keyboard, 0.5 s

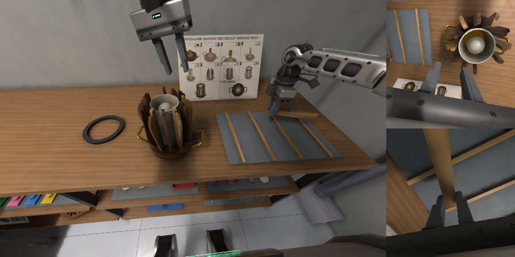R 323 356 417, 1 100 -10, -12 -10 -99, 20. L -42 144 341, 21 98 -3, -97 21 15, 36. Base. Head -5 48. Camera 427, 0 74 67, 100 0 0

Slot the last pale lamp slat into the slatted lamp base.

R> a33 r19 s25 k9 e18 l2 x20 L> d33 r17 s52 q15 l14
